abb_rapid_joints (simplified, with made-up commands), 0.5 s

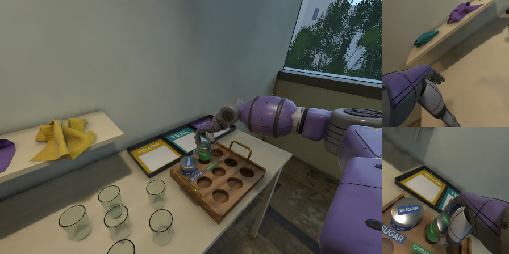R joints 91 81 -71 90 78 -46 13, 532 -467 916, -1 0 -100, 100 -1 -1, 46, tips 15 16 124, 24 76 125, 7 77 125, -10 43 56. L joints 15 55 46 120 67 -94 3, 384 455 1003, 0 0 -100, -100 1 0, 96, tips 15 12 123, 21 -106 124, 4 -106 125, -13 -107 122. Torso joints 416. Base. Head -41 29. Camera 160 -60 1323, 65 -58 -49, -66 -75 0
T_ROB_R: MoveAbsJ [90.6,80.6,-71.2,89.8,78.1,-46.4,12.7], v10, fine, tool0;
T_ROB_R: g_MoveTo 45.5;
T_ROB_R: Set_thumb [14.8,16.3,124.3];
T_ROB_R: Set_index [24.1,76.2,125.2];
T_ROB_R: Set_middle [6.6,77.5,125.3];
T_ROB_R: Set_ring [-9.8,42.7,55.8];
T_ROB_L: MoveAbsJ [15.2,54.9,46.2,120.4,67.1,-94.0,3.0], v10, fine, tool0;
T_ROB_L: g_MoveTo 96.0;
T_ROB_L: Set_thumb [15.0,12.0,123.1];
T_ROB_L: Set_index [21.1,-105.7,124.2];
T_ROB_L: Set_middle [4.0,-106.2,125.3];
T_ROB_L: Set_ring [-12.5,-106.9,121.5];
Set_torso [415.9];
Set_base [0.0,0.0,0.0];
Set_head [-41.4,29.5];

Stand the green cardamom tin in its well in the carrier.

T_ROB_R: MoveAbsJ [89.8,80.4,-71.4,89.7,77.6,-45.3,13.1], v20, fine, tool0;
T_ROB_R: g_MoveTo 30.9;
T_ROB_R: Set_thumb [16.2,30.4,122.2];
T_ROB_R: Set_index [22.7,69.6,124.4];
T_ROB_R: Set_middle [6.3,69.4,123.2];
T_ROB_R: Set_ring [-9.8,42.8,55.7];
Set_base [-0.1,0.2,0.0];
